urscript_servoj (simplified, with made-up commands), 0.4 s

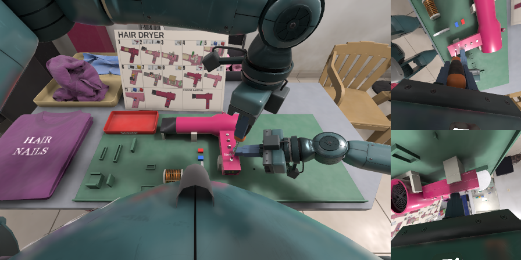R joints 60 74 -95 125 131 -17 -76, 354 -124 93, 24 86 -46, -96 27 0, 0. L joints 109 -2 -93 95 108 -85 -29, 330 -105 236, 1 -1 -100, 81 -58 1, 29. Torso joints 407. Base. Head 0 52. Camera 105 0 509, 62 0 -78, 0 -100 0
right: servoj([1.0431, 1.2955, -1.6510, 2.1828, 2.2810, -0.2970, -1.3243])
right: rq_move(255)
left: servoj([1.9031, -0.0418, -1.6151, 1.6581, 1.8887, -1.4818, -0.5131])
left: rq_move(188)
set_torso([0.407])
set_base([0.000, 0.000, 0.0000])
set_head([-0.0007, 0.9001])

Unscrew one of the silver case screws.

right: servoj([1.0468, 1.2941, -1.6591, 2.1787, 2.2719, -0.2998, -1.3160])
left: servoj([1.8212, -0.0385, -1.5385, 1.6571, 1.8189, -1.5689, -1.4537])
left: rq_move(255)
